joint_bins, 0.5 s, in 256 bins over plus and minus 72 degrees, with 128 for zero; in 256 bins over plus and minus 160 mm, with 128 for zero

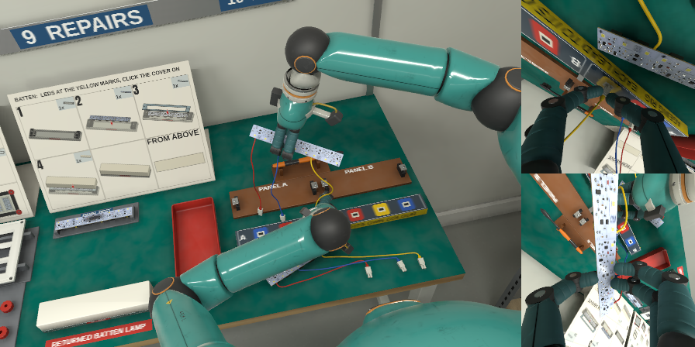R joints 119 28 -70 70 97 -87 -82, 543 85 240, 11 18 -98, -87 49 -1, 16, tips 0 -20 130, 12 15 130, -12 10 132. L joints 65 34 -55 121 19 -103 22, 492 57 43, 63 1 -78, -46 81 -36, 24, tips 0 5 143, 12 -15 142, -12 -57 147. Torso joints 436. Base. Camera -82 176 910, 65 -3 -76, -17 -98 -10

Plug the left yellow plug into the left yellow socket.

128 128 128 128 128 128 128 1 128 128 128 128 128 128 128 128 128 128 128 128 128 127 129 128 18 128 128 128 128 128 128 128 128 128 128 128 128 128
